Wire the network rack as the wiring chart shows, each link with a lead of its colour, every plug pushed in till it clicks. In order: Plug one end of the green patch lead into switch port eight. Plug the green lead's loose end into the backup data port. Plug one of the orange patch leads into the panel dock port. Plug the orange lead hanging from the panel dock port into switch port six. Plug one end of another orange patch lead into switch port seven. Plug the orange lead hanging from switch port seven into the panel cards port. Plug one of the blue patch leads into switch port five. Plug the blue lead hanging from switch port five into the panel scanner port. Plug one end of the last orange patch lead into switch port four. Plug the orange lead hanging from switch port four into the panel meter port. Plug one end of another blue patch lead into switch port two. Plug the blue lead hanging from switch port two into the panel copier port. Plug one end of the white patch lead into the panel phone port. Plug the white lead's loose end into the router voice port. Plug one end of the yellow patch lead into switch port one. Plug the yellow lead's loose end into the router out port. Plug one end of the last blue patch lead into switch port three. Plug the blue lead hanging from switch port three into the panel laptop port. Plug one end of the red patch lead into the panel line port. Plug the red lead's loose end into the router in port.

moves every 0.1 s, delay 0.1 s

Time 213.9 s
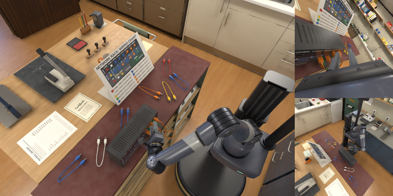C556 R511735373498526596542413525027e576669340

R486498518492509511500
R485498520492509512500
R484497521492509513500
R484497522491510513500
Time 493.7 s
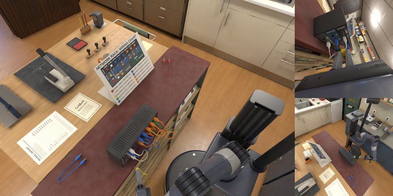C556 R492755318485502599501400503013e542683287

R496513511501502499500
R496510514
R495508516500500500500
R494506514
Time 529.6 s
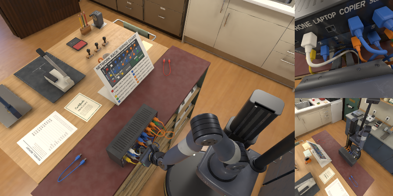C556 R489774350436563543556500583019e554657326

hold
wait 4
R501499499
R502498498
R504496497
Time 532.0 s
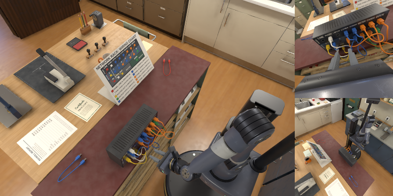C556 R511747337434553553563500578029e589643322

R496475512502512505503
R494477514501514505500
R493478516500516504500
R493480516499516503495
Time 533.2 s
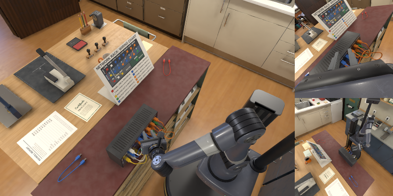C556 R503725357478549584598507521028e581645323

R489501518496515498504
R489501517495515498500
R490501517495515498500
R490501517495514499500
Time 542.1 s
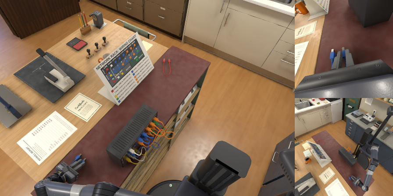C556 R415776335546554570583500445013e463709280

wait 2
R501497500
R501495500
R501491500
R501487500
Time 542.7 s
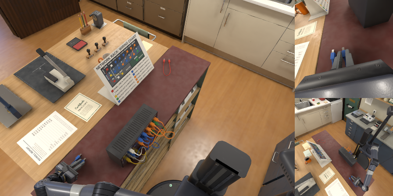C556 R415774335546554570583500445013e464708280

R501482499
R501478499500499500500
R500475498500497499500
R498473496500495499500
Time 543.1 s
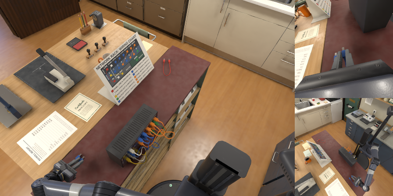C556 R415766335546554571584500446013e465704280

R497472494500493498500
R496470494501492498500
R496467493501492498500
R496465492501491498500
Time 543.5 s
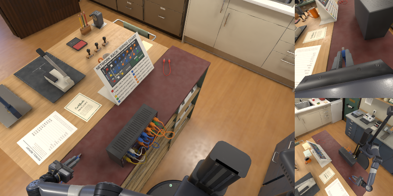C556 R413754333539552576589498455013e468695277

R496465492501491498500
R497467493501491498500
R498468492502491497500
R498468491502491498500
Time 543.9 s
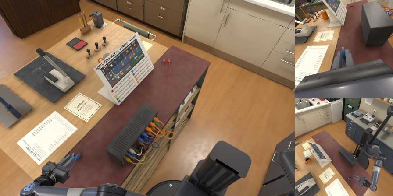C556 R411740330531550581594495468013e472685274

R500467490502490498500
R503468490502490497500
R503468488502491497500
R502469488502491497500
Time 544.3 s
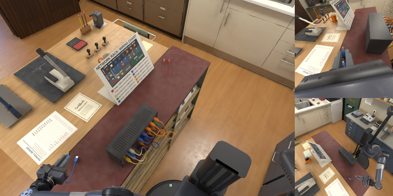C556 R411726325520546586598492482013e479675270

R502470488502491497500
R502469488503490497500
R503470488503491498500
R504469487503491498500
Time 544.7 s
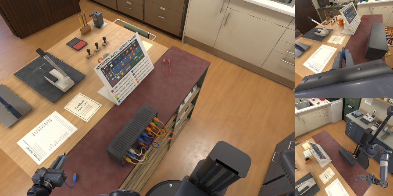C556 R411713320510542590599488495013e486667266

R504468486503491498500
R503467485503491498500
R504470485503491497500
R505472484504490497500
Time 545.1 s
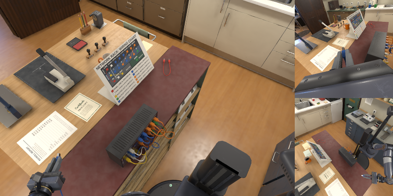C556 R412700314498538592598485508013e495660263

R507475483504490496500
R508479481504490495500
R510485479504489493500
R513488478505489492500
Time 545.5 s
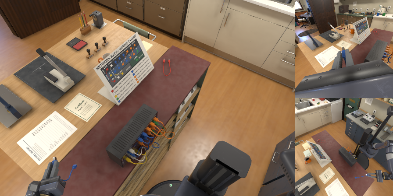C556 R415690306486533593595477522013e504653260

R514493478505489491500
R514497477505489491500
R514499476505488491500
R514498475505488491500
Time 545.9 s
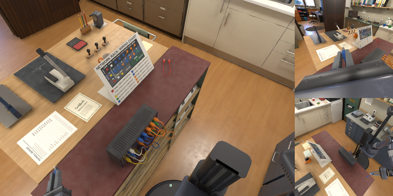C556 R421688296475528592586463535013e514649258

R514498474505488491500
R514498474505488492500
R514498474506488493500
R515498473506487493500
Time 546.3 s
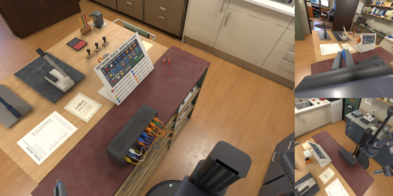C556 R427687285461525589573449546013e525645257

R514498472506487493500
R513497473506487493500
R513497474506488494500
R513497476506488495500
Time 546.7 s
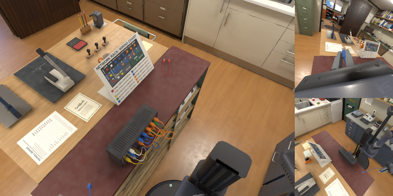C556 R433686273447522582557438554013e534643258

R511498480505489496500
R510499485504492496500
R507499489503494497500
R503500493502496499500
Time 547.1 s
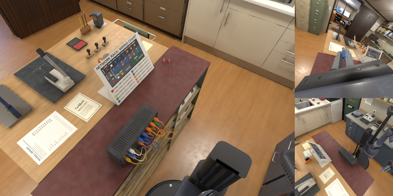C556 R438685264437519575545430556013e541641260

R501500497
hold
hold
hold
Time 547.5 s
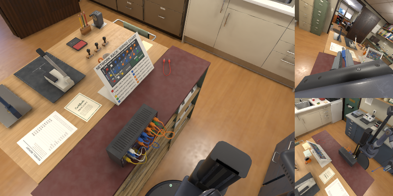C556 R438685263435519574543430556013e543641260

hold
hold
hold
R500500501
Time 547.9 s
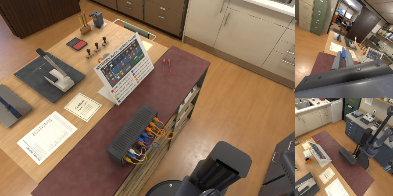C556 R438685263435519574543430556013e543641260

hold
hold
hold
B498500500
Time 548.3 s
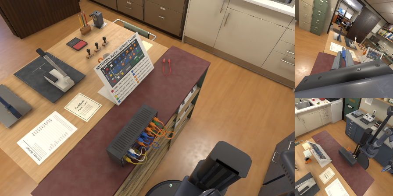C556 R438685263435519574543430556013e543641260

B492501500
B482502500
B471504500
B461505500
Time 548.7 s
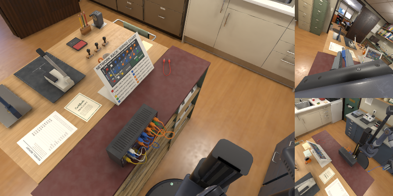C556 R441686267435519574543430556013e545641263

B452506499
B446506499
B440507499
B436507500
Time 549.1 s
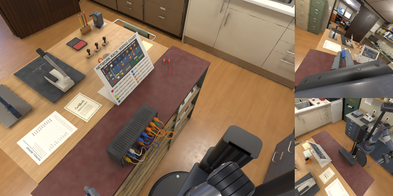C556 R456685284435519574544430556013e559641278

B432508500
B434508499
B436508499
B440507500
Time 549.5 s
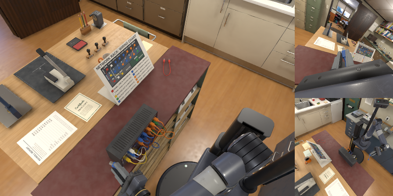C556 R475685306435519574544430556013e578641300

B443507500
B450506500
R499500499 B458505499
B468503499
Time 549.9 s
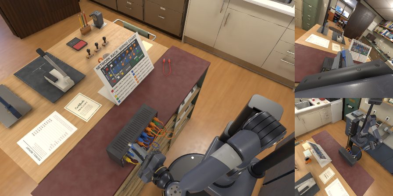C556 R491685323435519574544430556013e594641318

B479502500
B490501500
hold
hold
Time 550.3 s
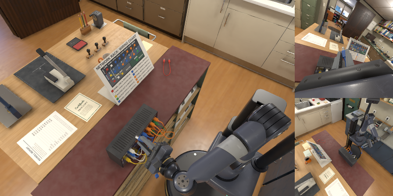C556 R496685329435519574544430556013e600641325

hold
hold
hold
hold
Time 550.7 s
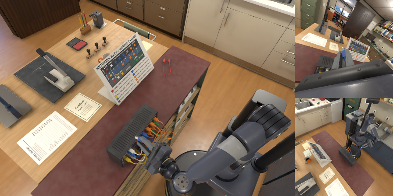C556 R496685329435519574544430556013e600641325

hold
hold
hold
hold
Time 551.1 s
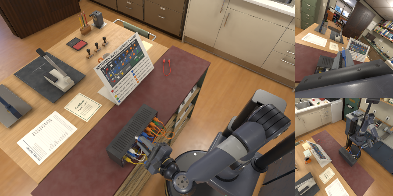C556 R496685329435519574544430556013e600641325

R501503500501500499500
R502507500502501498500
R503513500504502496500
R504518500505502494500
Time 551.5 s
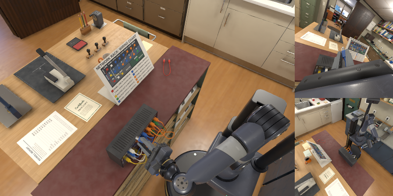C556 R496688329436518575543428554013e600641325

R507524501507503491500
R509529502509504489500
R509532501510504489500
R508533501510504489500
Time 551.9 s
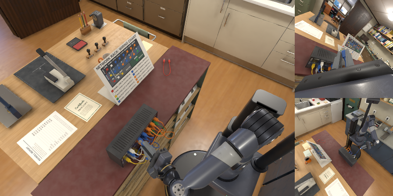C556 R499699329443517580534416543013e594642321

R506531502510504489500
R506531503511504488500
R504529503511504489500
R502529503511504490500
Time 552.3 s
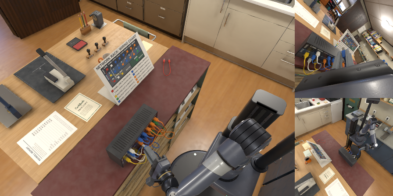C556 R502712330450513586521406527013e584646314

R501529504511505490500
R500530504511506490500
R499528505510505491500
R499525506508504492500
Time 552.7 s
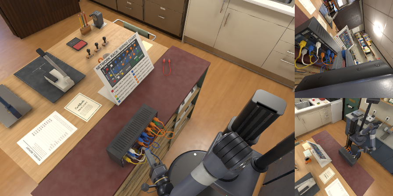C556 R502725331458505591508401509013e570653306

R499522507506503494500
R497520508504503496500
R495517510503502498500
R494514511501500499500
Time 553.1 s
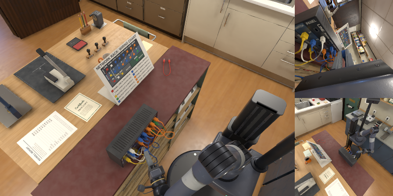C556 R501735334463500593501400501013e560660301

R494513510
R493513509
R493513508
R494513508
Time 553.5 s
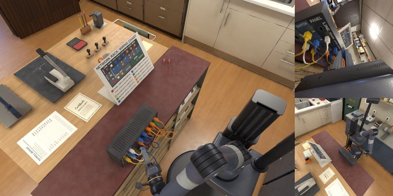C556 R498741338462500593500400500013e554664301

R496512507
R497511506
R497509505
R497506503
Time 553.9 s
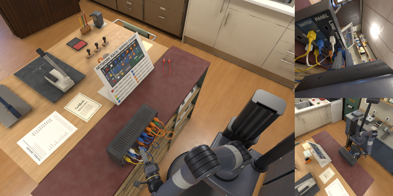C556 R496746341462500593500400500013e549668301

R498503502
R500502501
hold
hold
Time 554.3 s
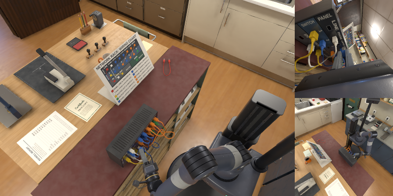C556 R495748342462500593500400500013e548670301

hold
hold
hold
hold
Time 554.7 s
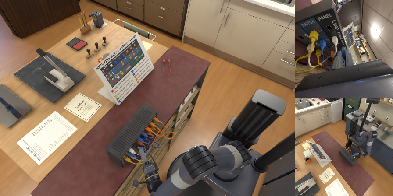C556 R495748342462500593500400500013e548670301

hold
hold
R500500501
hold
